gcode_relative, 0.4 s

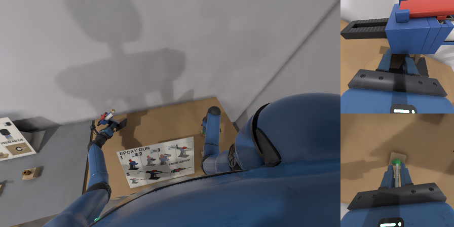R 389 -444 67, -1 0 -100, -24 97 0, 20. L 684 193 100, 81 -44 -40, -27 -87 41, 34. Base. Camera 98 -28 903, 52 -22 -82, -39 -92 0

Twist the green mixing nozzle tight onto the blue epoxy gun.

T1 G91 G1 X-1.2 Y0.0 Z0.2 A0.0 B0.1 C0.0 S16.0
T2 G91 G1 X0.0 Y0.0 Z0.0 A0.0 B0.0 C0.0 S1.2
